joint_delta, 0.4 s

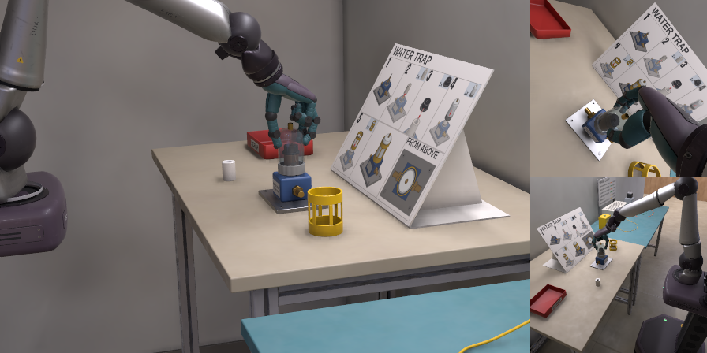R joints 17 20 12 100 22 29 -42, 582 1 122, -1 -1 -100, 94 33 -1, 41, tips 16 18 124, 24 74 125, 5 75 125, -10 42 56, -22 41 51. Torso joints 597. Base. Camera 137 -1566 494, 23 94 -26, 97 -25 -3

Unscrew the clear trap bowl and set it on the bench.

R635588627391554701157485t501538486i498480495m501481494r500501499l500500500 B500500500
